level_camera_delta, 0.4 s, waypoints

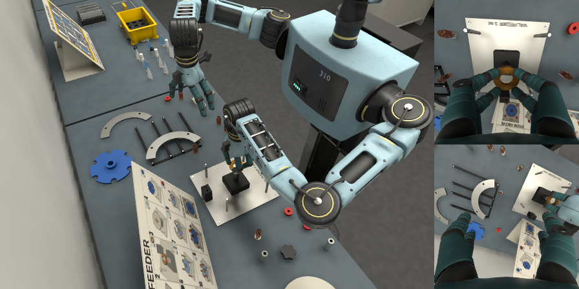R -90 602 698, 0 100 0, 76 0 -65, 112, tips 19 -66 131, 19 66 131, -19 66 131, -19 -66 131. L 48 769 582, 0 100 0, 49 0 -87, 21, tips 19 18 130, 19 -18 130, -19 -17 130, -19 16 130. Base. Camera 1753, -1 76 65, 100 2 0

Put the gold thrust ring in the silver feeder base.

R500500500500500500500 L501514501500500500485t499493498i500512496m500511496r500488496 B500500500
